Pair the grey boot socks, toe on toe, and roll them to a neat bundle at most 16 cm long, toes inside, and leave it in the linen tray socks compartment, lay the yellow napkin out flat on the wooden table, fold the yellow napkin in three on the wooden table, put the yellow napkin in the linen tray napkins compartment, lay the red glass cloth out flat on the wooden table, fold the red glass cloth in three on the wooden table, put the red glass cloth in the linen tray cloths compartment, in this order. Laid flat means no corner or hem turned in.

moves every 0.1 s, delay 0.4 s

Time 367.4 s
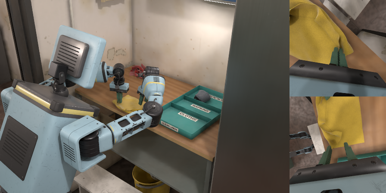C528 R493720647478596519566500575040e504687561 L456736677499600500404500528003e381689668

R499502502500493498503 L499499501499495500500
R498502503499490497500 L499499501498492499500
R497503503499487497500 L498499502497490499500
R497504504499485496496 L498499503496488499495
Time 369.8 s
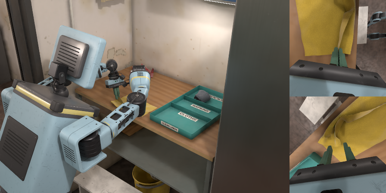C528 R487728655500600500462500593036e486684578 L453732682515596477417500444002e372692671

R500503500
R500505500
R500508500
R500509500
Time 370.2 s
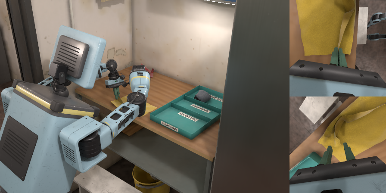C528 R487728655500600500461500592036e486684578 L453732682515596477418500443002e372692672

R500512500
R500513500
R500512500
R500510501
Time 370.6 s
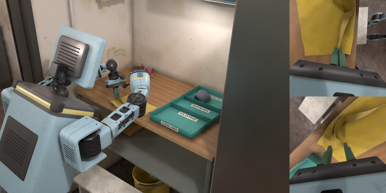C528 R487730655500600500461500592036e486685578 L453732682515596477418500443002e372692672

R500508501
R499505500
R500502499
R501501498
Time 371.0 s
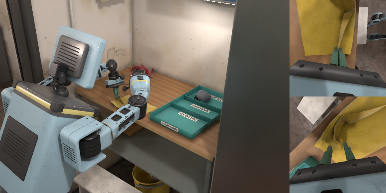C528 R487735655500600500461500592036e486687578 L453732682515596477418500443002e372692672

R501500497
R501500497
R501500496
R502499496
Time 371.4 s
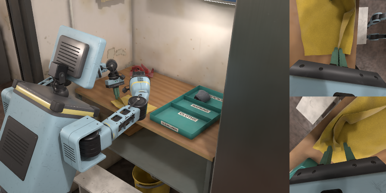C528 R487737655500600500461500592036e487689578 L453732682515596477418500443002e372692672

R502498497
R501496498
R500495498
R501495498
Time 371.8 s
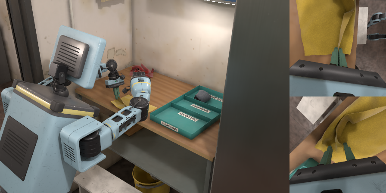C528 R488737653500600500461500592036e489689576 L453732682515596477418500443002e372692672

R501497497
R502498496
R502499496
R502499497
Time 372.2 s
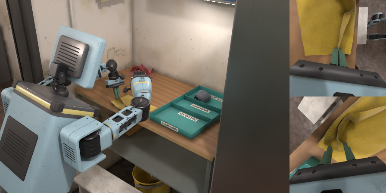C528 R488736652500600500461500592036e490688575 L453732682515596477418500443002e372692672

R500500497
R500500498
hold
hold
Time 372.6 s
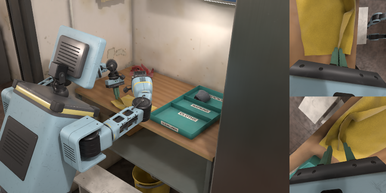C528 R489735651500600500461500592036e492688574 L453732682515596477418500443002e372692672

hold
R500500501500500500491
R499500503500500500482
R498500504
R498500504500500500491
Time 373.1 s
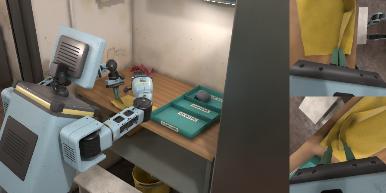C528 R489735650500600500461500592036e493688573 L453732682515596477418500443002e372692672

R498500504
R499500504500500500495
R499500504
R499500504
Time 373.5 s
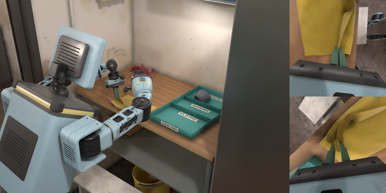C528 R489735651500600500461500592018e491688574 L453732682515596477418500443002e372692672

hold
hold
R500500500
hold
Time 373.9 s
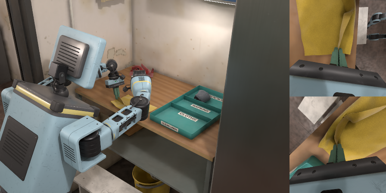C528 R488735653500600500461500592002e489688576 L453732682515596477418500443002e372692672

hold
R500500499500502500500
R501499498500506500500 L499499500501499501500
R502497497500509500500 L499498500502498501500
R502495496500511500500 L498497499502497502500
R501495495500514500500 L498496498503497502500
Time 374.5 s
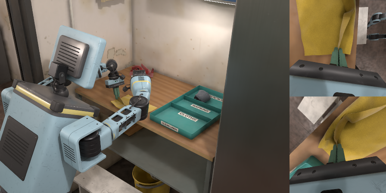C528 R488735653500600500461500592002e488688577 L453732682515596477418500443002e372692672

R501495494500515500500 L498495498503497502500
R501494494500515500500 L497495498503496502500
R501494494500516500500 L496496498503496503500
R500494493500516500500 L496496497503497503500
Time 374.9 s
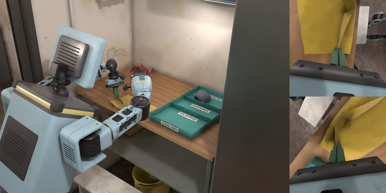C528 R489733652500600500476500597002e490687575 L452731681514597480420499441002e371691672

R501494492500516500500 L497496496503497502500
R500494492500516500500 L496495496503496502500
R499494493500515500500 L496495497502496503500
R499494493500515500500 L496495497502496503500
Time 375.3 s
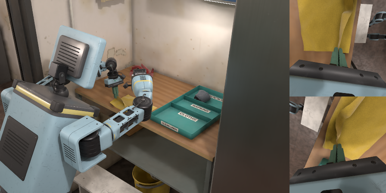C528 R489731649500600500499500600002e493687573 L451729680511598485423499437002e370689672

R499495492499516500500 L496496496503497503500
R498495491499516500500 L495496495503497503500
R497494490500515500500 L495496494503496503500
R497494490500515500500 L494495494503496503500
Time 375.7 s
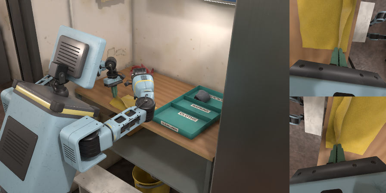C528 R489728646500600500523500597002e496686570 L449727679508599490426499432002e370687672

R497494490500516500500 L494495494503497503500
R496494490500515500500 L494496494503497503500
R496494491500512500500 L495497494502497502500
R497496493500509500500 L496497495501498502500
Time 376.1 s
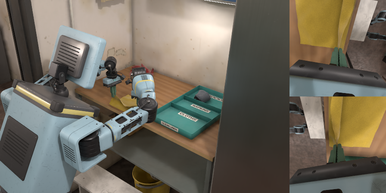C528 R488726642500600500543500590002e499685567 L447726677505600494430499429002e369686672

R498498495500507500500e503496496 L497498497501498502500
R499499497 L499499498
hold
hold
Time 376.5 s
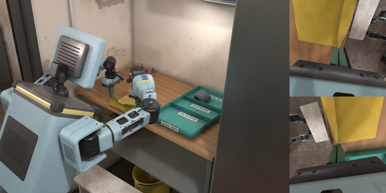C528 R486723638501600500563500578002e502685564 L445724674501600499433500425002e369684672

hold
R500500501500501502500 L500500500499500499500
R501501501500502503500 L500500501498499499500
R502501501500502504500 L501500502496498500500
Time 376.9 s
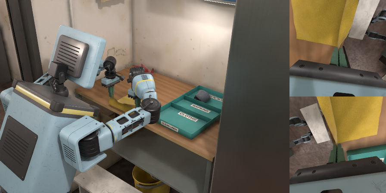C528 R486723636501600500566500575002e502684563 L444723673499600500434499425002e369683672

R503501501500502505500 L501501503495497500500
R503501502500503506500 L502501503494497500500
R503501502499504506500 L502501503494497499500
R502501502499504506500 L502501503494497499500
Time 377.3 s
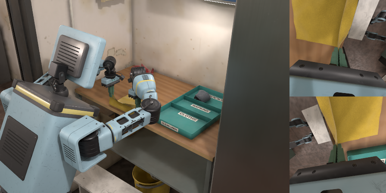C528 R486723637498600500567502574002e502684563 L444723674500600497435498424002e368683672

R503501502500503507500 L501500503493496500500
R503501502500503506500 L502500502493496500500
R503501501500503505500 L502500502495497499500
R501501501500502504500 L501501502496498500500
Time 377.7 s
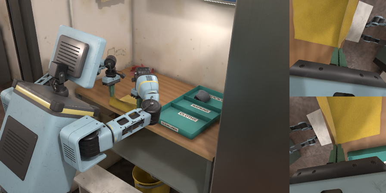C528 R487723637490599499570508571002e502685563 L445724675501599490438492422002e369685672

R501500501500501503500 L500500502497498500500
R501500501500501502500
hold
hold
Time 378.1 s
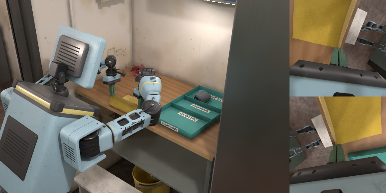C528 R489724638480598500572515567002e502687563 L446724676503598480442485420002e370686672

hold
R501500500499501500500 L501501501499499501500
R502501502499502501500 L502501503499498501500
R503502503499504501500 L503502504498496501500
R504502504498505502500 L504502504498495502500
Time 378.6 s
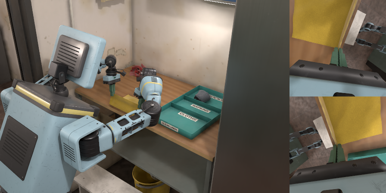C528 R489724639478597500573517567002e502687563 L446724676503597478443483419002e370686672

R505503505498506502500 L504503504497494502500
R505504506498507503500 L504504505497493502500
R505505505497507503500 L505505505497493502500
R504505505497507503500 L505505505497493502500
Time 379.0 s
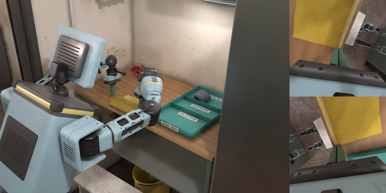C528 R489724639476597500575518564002e502687564 L447724677503597476446481418002e372686671

R504505505498508502500 L505505505498492502500
R504506505498508502500 L504506505498492502500
R503507505498508501500 L504506504498492502500
R503508504498508501500 L504507504499492502500
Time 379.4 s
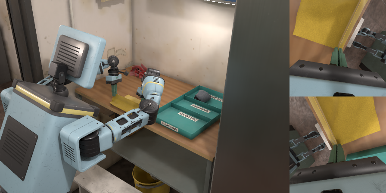C528 R492726642472596499580524556002e499688567 L449726679502596472455476414002e376687670

R503508504498508501500 L504508503499492502500
R503508504498508501500 L504508503499492502500
R502508503499507500500 L503508503499493501500
R502508503499506500500 L503508502500494501500
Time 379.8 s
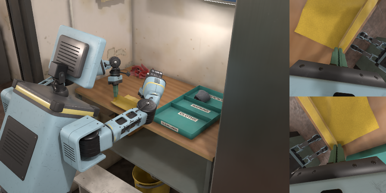C528 R493729644469595499585528545002e497688570 L450728681503595469466471410002e379688669

R502507503499505500500 L502508502500495501500
R501506502499504500500 L502507502500496501500
R501505501 L502505501500497501500
R501504501499502500500 L501504500
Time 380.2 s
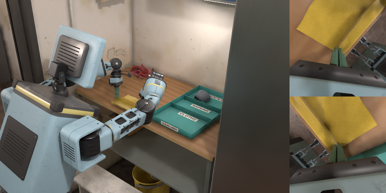C528 R494732646468595500589530534002e495690571 L452732682504594467477469408002e381689668

hold
hold
R500501500
hold
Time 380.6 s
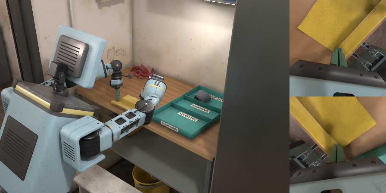C528 R495735646468595501591531528002e495691571 L453735683505595468483469406002e382691667

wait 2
R500500501499500499500 L501500500500499501500
R499500501498501499500 L501500500501498502500
R499500501498503498500 L501500500502497503500
R499500500497504497500 L501500499503496504500
